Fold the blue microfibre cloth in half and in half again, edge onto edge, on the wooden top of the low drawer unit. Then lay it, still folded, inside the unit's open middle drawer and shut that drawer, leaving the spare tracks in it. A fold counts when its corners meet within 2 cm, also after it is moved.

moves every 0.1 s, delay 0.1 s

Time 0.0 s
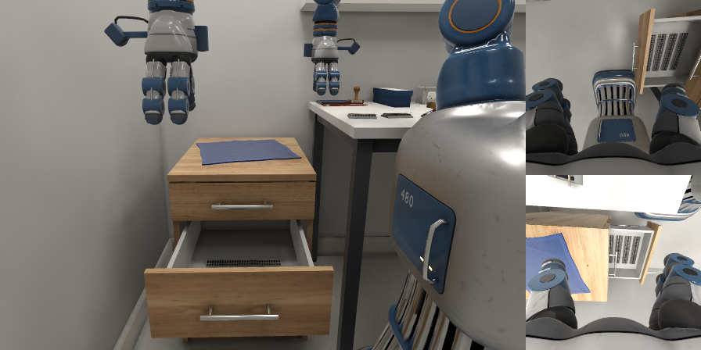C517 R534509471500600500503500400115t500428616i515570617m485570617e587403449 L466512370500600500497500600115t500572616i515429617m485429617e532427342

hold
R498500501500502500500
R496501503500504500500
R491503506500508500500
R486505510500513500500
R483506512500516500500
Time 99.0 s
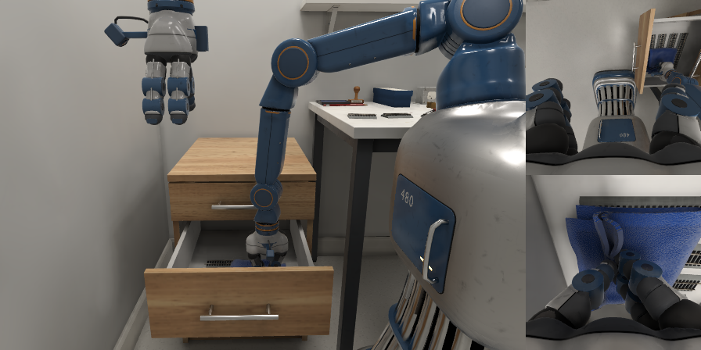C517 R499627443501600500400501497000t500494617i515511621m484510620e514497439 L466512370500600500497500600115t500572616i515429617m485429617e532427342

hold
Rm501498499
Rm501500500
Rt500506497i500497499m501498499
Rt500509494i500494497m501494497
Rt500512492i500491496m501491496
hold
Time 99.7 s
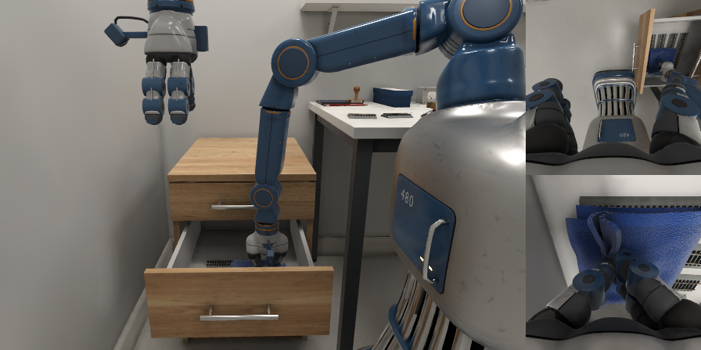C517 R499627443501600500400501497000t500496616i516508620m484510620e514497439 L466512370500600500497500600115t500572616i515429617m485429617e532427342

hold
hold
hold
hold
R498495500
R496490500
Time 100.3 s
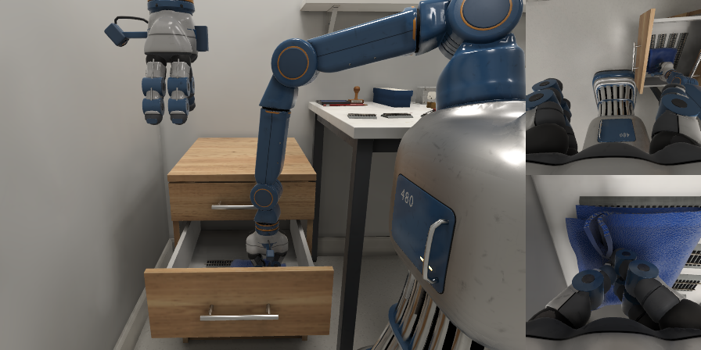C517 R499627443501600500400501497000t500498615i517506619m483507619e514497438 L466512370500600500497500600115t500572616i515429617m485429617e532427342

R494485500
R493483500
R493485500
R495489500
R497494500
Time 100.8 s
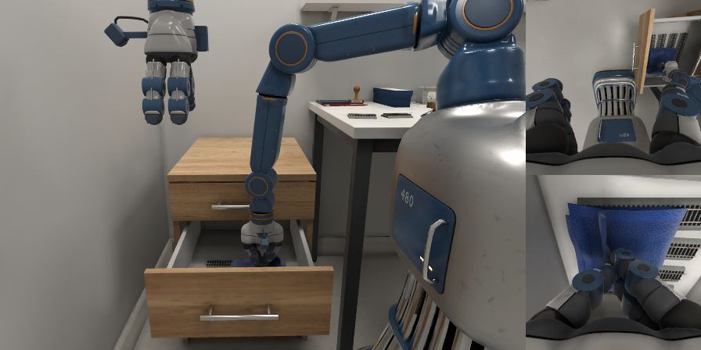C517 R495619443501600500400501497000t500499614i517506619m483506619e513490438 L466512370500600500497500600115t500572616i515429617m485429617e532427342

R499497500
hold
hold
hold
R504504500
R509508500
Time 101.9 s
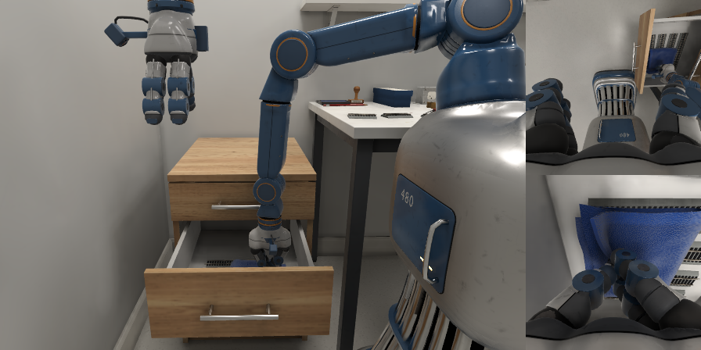C517 R501624443501600500400501497000t500499614i517506619m483506619e514493439 L466512370500600500497500600115t500572616i515429617m485429617e532427342

R508508500
hold
hold
hold
hold
R500500500
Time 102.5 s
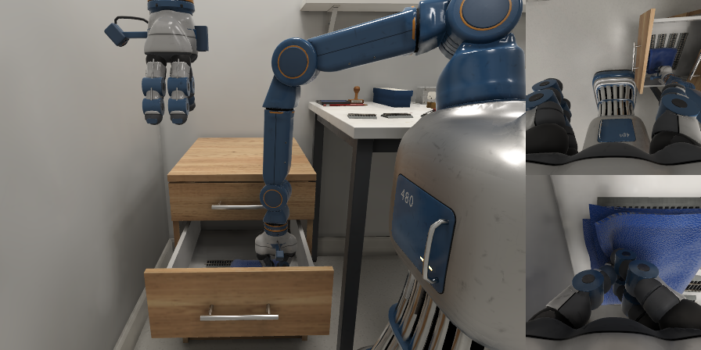C517 R504627443501600500400501497000t500499614i517506619m483506619e515496440 L466512370500600500497500600115t500572616i515429617m485429617e532427342

Rt500506496i498495498m502495498
R501499500t500492503i498509503m502512504
R501497500t500471508i498533505m502533505
R500496500t500451505i498555500m502554499
R500496500t500445499i499550496m501549496
R501496500i500534494
R501496500t500477494i500518494m500518494
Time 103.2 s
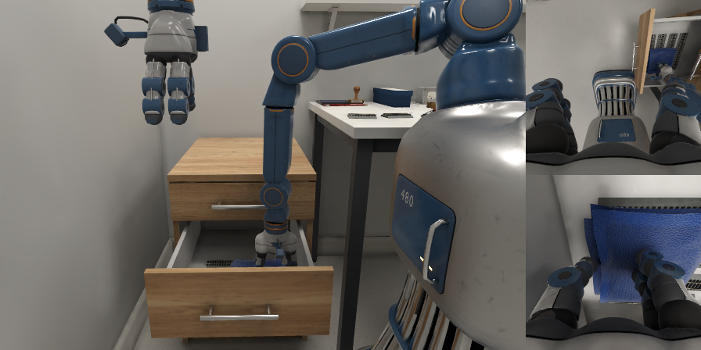C517 R504626443501600500400501497063t500459622i515544623m485545623e515495440 L466512370500600500497500600115t500572616i515429617m485429617e532427342

R501496500i500509496
R500496500t500495498i500505498
R498496501
R497497501t500498499
R497498502
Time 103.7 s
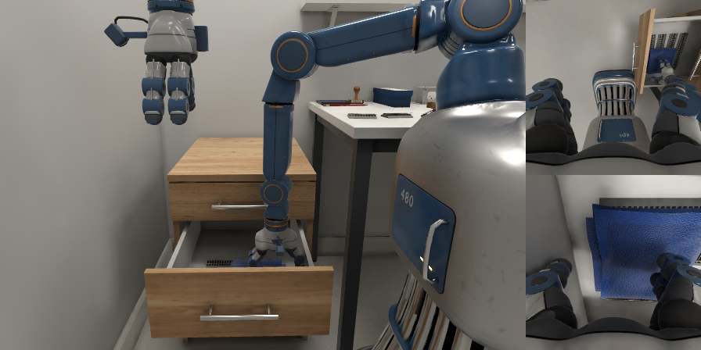C517 R504624443501600500400501497103t500436616i515562618m485562617e514493440 L466512370500600500497500600115t500572616i515429617m485429617e532427342

R497498502
R497498502
R496498501500500501500
R497499501
R498500501500500502500
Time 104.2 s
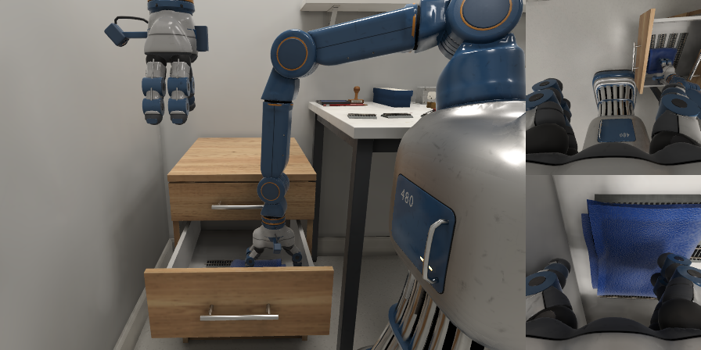C517 R503623444500600500400500497105t500435616i515563618m485563617e514492441 L466512370500600500497500600115t500572616i515429617m485429617e532427342

R498500501
R497500501500500502500
R497501501500499503500
R498501500500499503500
R498501500500500502500
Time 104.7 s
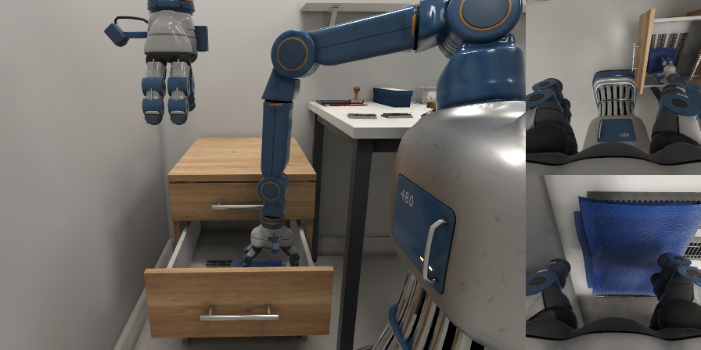C517 R501623444497600500400497497105t500435616i515563618m485563617e515493442 L466512370500600500497500600115t500572616i515429617m485429617e532427342

R497501500500500502500
R497501501500500503500
R498501501
R498501500500500502500
R497501500500500503500
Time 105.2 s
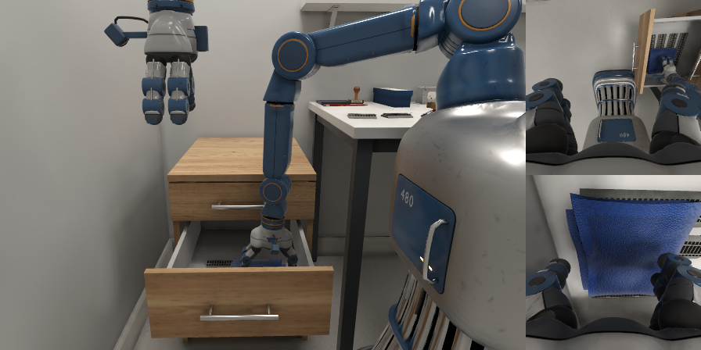C517 R500624445492600500400492496105t500435616i515563618m485563617e515493443 L466512370500600500497500600115t500572616i515429617m485429617e532427342

R498501501
R499500501500500501500
hold
hold
R500500500
hold
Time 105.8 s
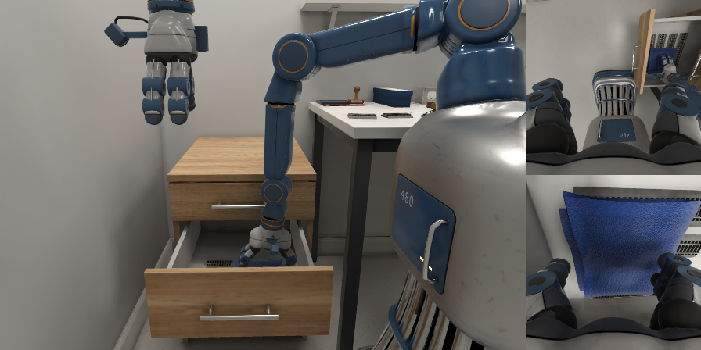C517 R498625445489599500401489496105t500435616i515563618m485563617e516494444 L466512370500600500497500600115t500572616i515429617m485429617e532427342

R500499500
R502492500500500499500
R505484500500500497500
R509475500500501495500
R512469500500501494500
R514471500500500494500
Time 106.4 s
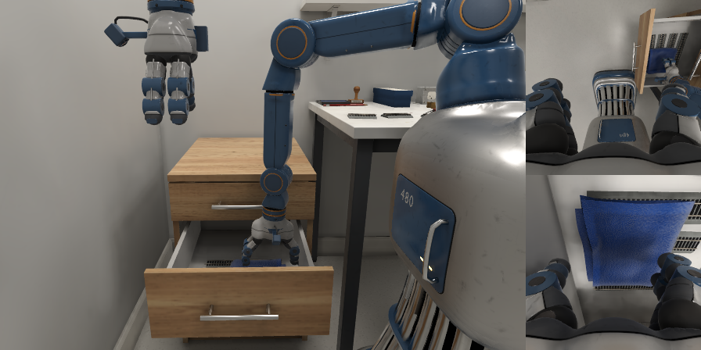C517 R501616445494600500400494497105t500435616i515563618m485563617e515487443 L466512370500600500497500600115t500572616i515429617m485429617e532427342

R516477500500500495500
R518484499
R520490498t500499500
R516493499
R511495500
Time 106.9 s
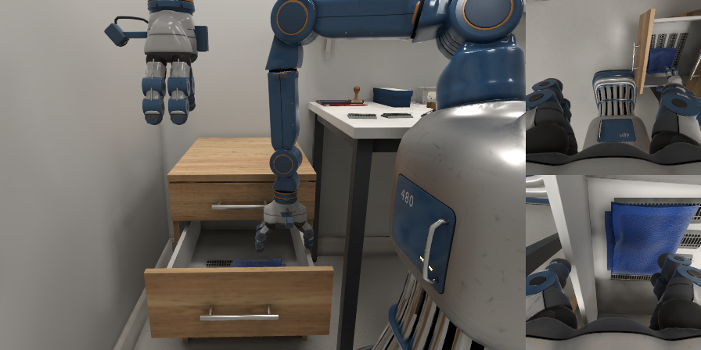C517 R511606445500600500400500497105t500436616i515563618m485563617e514475443 L466512370500600500497500600115t500572616i515429617m485429617e532427342

R506497500
hold
hold
hold
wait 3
R493500499t500505500i500495500m500494500
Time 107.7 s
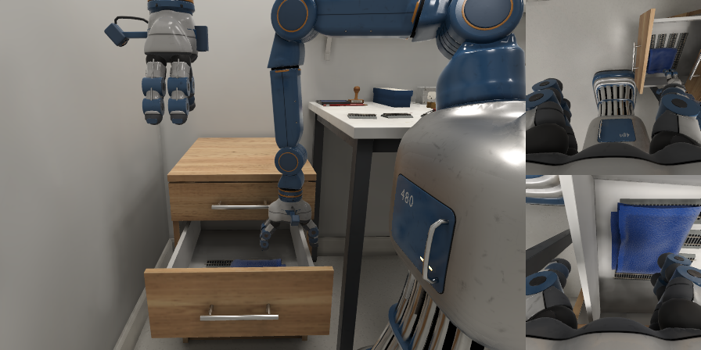C517 R513605445500600500400500497105t500435616i515563618m485563617e515474444 L466512370500600500497500600115t500572616i515429617m485429617e532427342

R485501499t500511500i500489500m500488500
R478503498t500512500i500489500m500488500
R474504497t500511500i500489500m500488500
R476506498t500511500i500489500m500488500
R480508498t500511500i500489500m500488500
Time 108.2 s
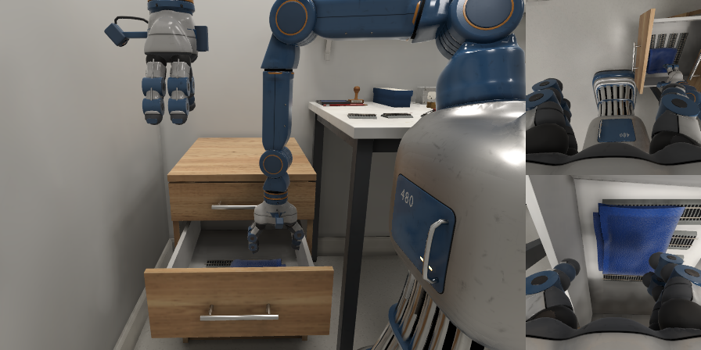C517 R502607444500600500400500497079t500448616i515551618m485549617e514475441 L466512370500600500497500600115t500572616i515429617m485429617e532427342

R484510498t500511500i500488500m500488500
R488512498t500512500i500488500m500489500
R490513499t500502500i500499500m500499500
R490513499t500505499i500496499m500496499
R490513499t500504500i500495500m500496500
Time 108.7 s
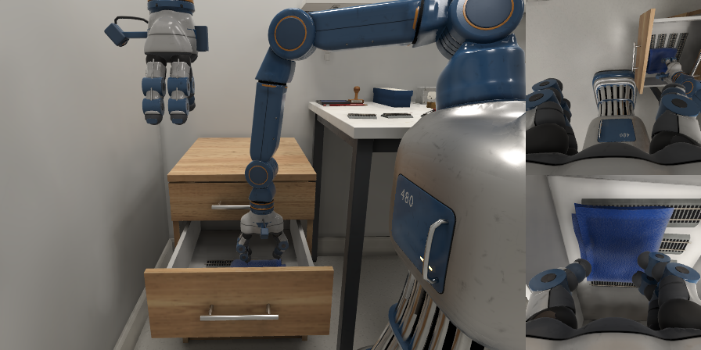C517 R495613443500600500400500497054t500461616i515538618m485537617e513483438 L466512370500600500497500600115t500572616i515429617m485429617e532427342

R490513499t500504499i500496499m500497500
R491513499t500502500i500498500
R492513499t500502500i500499500m500499500
R494513499t500505499i500496499m500496499
R497512500t500501500i500499500m500499500
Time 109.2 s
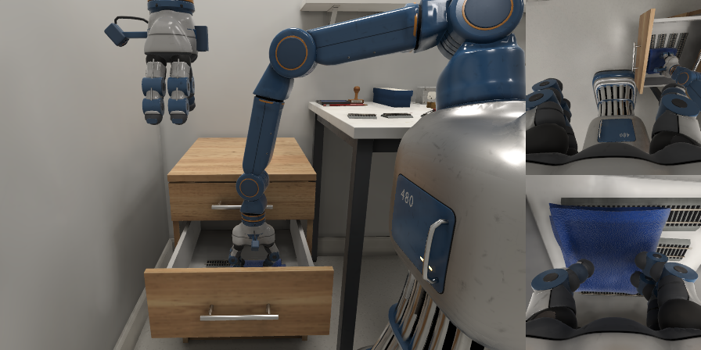C517 R490621442500600500400500497047t500465616i515535617m485534617e513492437 L466512370500600500497500600115t500572616i515429617m485429617e532427342

R499512500i500499500
R500512500
R501513500
R501512500
R500509500
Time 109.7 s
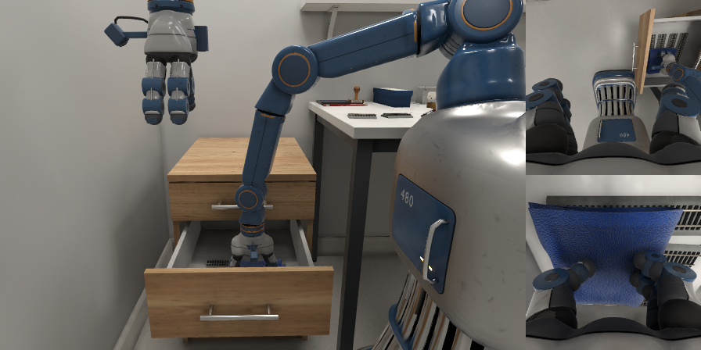C517 R489628442500600500400500497045t500466616i515533617m485533617e515500436 L466512370500600500497500600115t500572616i515429617m485429617e532427342

R500507500
hold
hold
hold
R504501500t500499500
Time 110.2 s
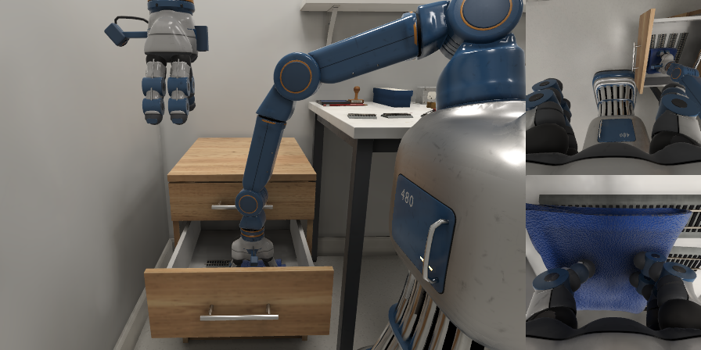C517 R489631442500600500400500497045t500466616i515533617m485533617e515504436 L466512370500600500497500600115t500572616i515429617m485429617e532427342

R508501500
R512500500
R515500500i500500501m499501501
R515500501
R514500500t500499501
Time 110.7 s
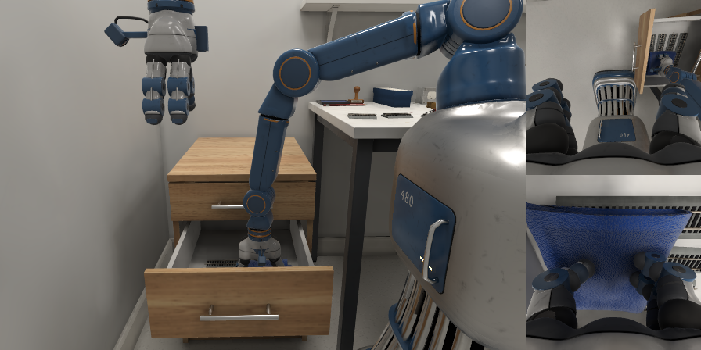C517 R495631442499600500400499497045t500466616i515533617m485533617e515502437 L466512370500600500497500600115t500572616i515429617m485429617e532427342

R512501500
R510501500
R507500501i501499500
R505500501
R503501500
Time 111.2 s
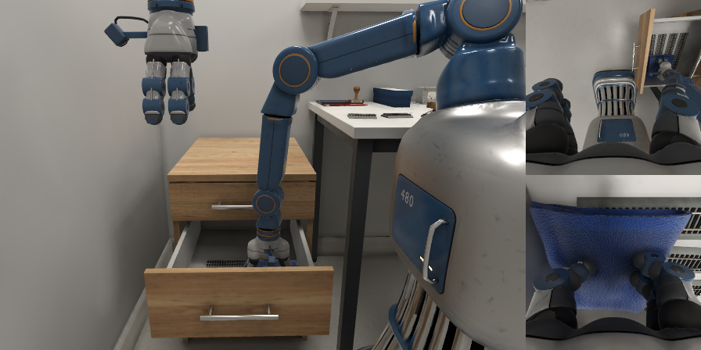C517 R499630442499600500400499497045t500466616i515533618m485533618e515500438 L466512370500600500497500600115t500572616i515429617m485429617e532427342

hold
Rm500500499
Rt500498500
R501500500t500497499i501502499m500502499
R501498500t500490499i501509499m500509500
R500494500t500489499i501510499m500510500
R500489500t500490500i500510499m500510500
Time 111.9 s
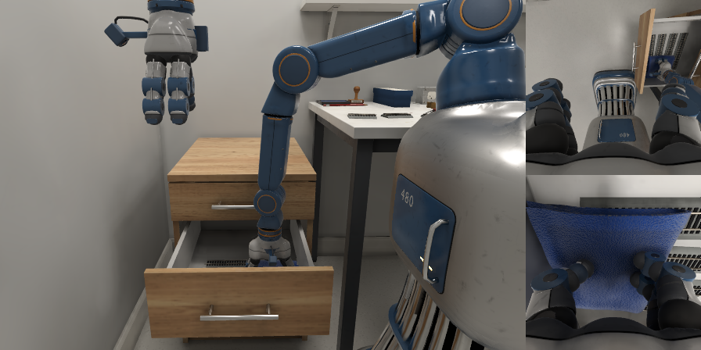C517 R500630442500600500400500497049t500463616i516534617m485535617e515500439 L466512370500600500497500600115t500572616i515429617m485429617e532427342

R499484500t500496500i500505500m500505500
R498476499t500501500i499501500m500501500
R497469498i499499501m500499501
R495462496t500503501
R492457495m500498500
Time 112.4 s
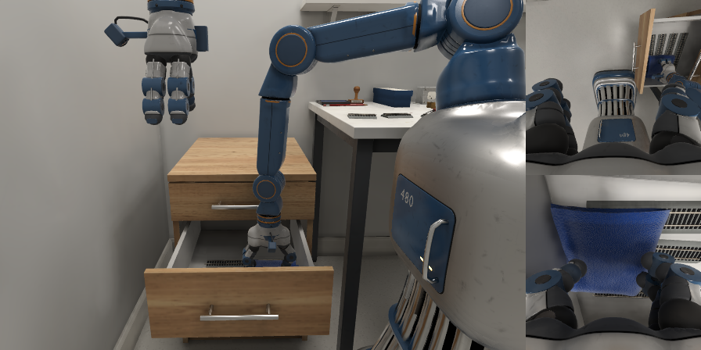C517 R499619442499600500400499497063t500456615i515542617m485542617e513489438 L466512370500600500497500600115t500572616i515429617m485429617e532427342

R490455493t500501500i500499500m500499500
R490458492
R492468494
R495479497
R497490498
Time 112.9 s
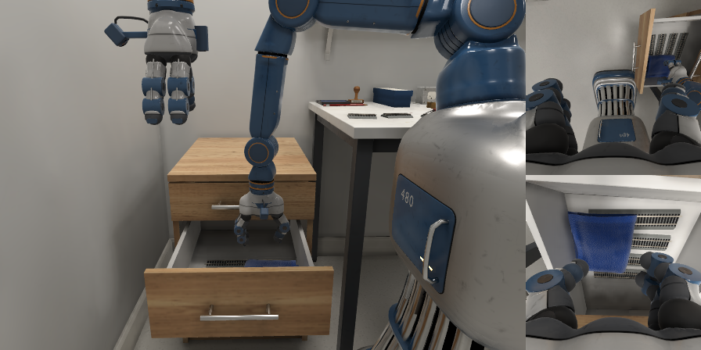C517 R495598438499600500400499497061t500458616i515541617m485541617e513468435 L466512370500600500497500600115t500572616i515429617m485429617e532427342

hold
R500500500
hold
R501500500
R507501500
R515503501
